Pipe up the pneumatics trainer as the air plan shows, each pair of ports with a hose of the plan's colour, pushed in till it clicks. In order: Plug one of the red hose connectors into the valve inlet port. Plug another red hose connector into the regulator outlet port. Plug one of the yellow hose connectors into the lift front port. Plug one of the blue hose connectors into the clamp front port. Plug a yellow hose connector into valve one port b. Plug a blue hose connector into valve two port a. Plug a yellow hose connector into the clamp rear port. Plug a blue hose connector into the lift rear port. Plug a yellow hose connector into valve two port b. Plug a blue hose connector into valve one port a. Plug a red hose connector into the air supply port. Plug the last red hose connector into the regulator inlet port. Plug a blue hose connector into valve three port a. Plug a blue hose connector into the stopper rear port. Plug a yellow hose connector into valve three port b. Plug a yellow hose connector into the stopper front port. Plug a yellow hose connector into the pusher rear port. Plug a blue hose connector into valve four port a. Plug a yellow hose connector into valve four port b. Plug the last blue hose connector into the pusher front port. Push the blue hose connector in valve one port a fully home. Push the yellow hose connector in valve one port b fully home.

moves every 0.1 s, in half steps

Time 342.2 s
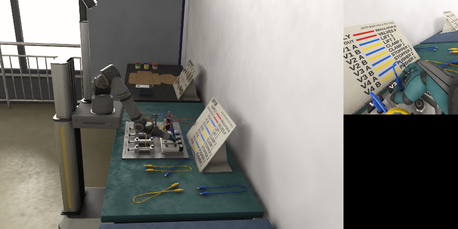C523 R517690615572548550557502418014t514521591i515557592m505537557e427603614

Rt500501499m500500505
Rm500500504
hold
hold
R486480488e476486499
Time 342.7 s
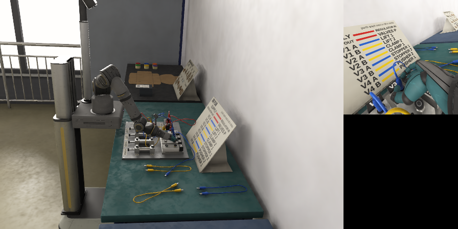C523 R517690615572548550557502418013t514522590i514557592m505537562e427603614

R471458478
R461430471498498505500
R461416471493496509500
R473428472485492521500
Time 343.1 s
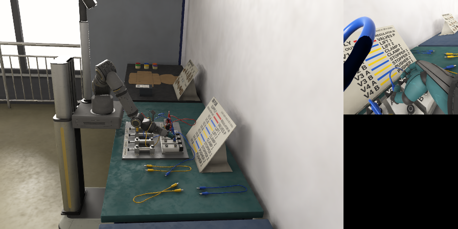C523 R512682612570550550557502418013t514522590i514557592m505537562e421595616

R486450473478490529500
R497472468472488536500e487458536
R502484460469486539500
R501494452467486540500
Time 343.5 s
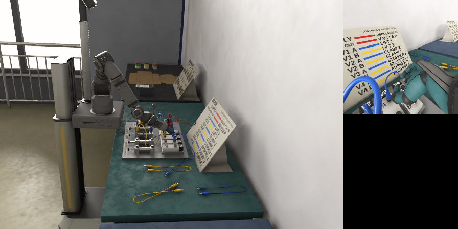C523 R510676607558567547562501421013t514522590i514557592m505537562e418587623

R503500440467486540500e466522467
R503506429464488539500e443560433
R502506417464488537500e442578420
R498508409463488535500e461576434
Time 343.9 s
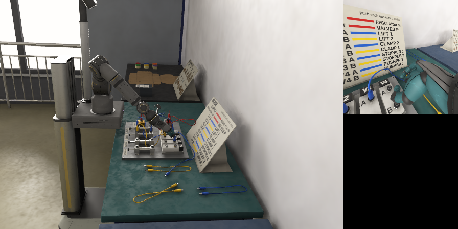C523 R510678597539585536567501426013t514522590i514557592m505537562e411594616

R497512410464486537500
R499520411464486537500
R499524411463486535500
R501528410463486535500
